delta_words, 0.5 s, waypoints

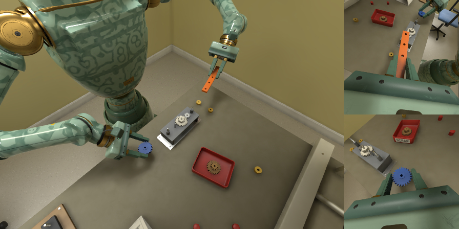R -98 520 223, 77 64 1, 1 0 -100, 50. L 175 442 516, -37 65 -67, -87 0 48, 21. Base. Camera 588, 0 82 58, 100 0 0

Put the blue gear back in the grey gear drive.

R right 50 up 50 away 66 ccw 13 close 10 L left 1 down 1 close 6 B500501500
